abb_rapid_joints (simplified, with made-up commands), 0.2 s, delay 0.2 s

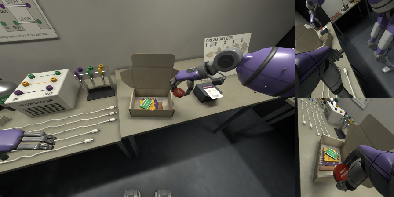R joints 103 60 -83 106 94 -51 -18, 504 -158 166, 1 2 -100, 50 86 3, 50, tips 14 14 125, 21 80 126, 4 79 125, -12 74 122. L joints 56 117 -71 114 149 -52 -110, 240 418 133, 0 0 -100, -26 97 0, 96, tips 15 22 117, 21 -116 118, 4 -117 119, -12 -118 116. Torso joints 441. Base. Head 0 50. Camera 159 0 520, 64 0 -76, 0 -100 0
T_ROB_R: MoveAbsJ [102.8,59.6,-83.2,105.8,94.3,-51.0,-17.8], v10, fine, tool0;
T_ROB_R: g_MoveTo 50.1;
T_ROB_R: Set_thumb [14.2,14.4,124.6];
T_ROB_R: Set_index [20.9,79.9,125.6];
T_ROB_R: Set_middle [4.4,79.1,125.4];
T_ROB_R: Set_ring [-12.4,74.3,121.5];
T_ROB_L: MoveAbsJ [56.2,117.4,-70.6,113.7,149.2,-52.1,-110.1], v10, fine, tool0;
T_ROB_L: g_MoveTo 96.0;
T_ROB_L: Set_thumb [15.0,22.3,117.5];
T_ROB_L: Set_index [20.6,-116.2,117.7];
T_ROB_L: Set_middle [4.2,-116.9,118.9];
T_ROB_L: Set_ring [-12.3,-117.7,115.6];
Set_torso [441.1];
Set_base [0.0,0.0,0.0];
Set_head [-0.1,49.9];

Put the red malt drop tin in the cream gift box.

T_ROB_R: MoveAbsJ [103.3,45.8,-84.9,103.6,83.1,-50.3,-2.2], v300, fine, tool0;
T_ROB_R: g_MoveTo 35.1;
T_ROB_R: Set_thumb [16.2,30.4,122.6];
T_ROB_R: Set_index [20.4,70.0,124.6];
T_ROB_R: Set_middle [4.1,72.8,124.2];
T_ROB_R: Set_ring [-12.4,74.6,121.5];
T_ROB_L: MoveAbsJ [56.2,117.4,-70.7,113.7,149.3,-52.1,-110.2], v10, fine, tool0;
T_ROB_L: Set_thumb [15.0,22.5,117.4];
Set_base [0.0,-0.1,0.0];
Set_head [0.1,49.9];
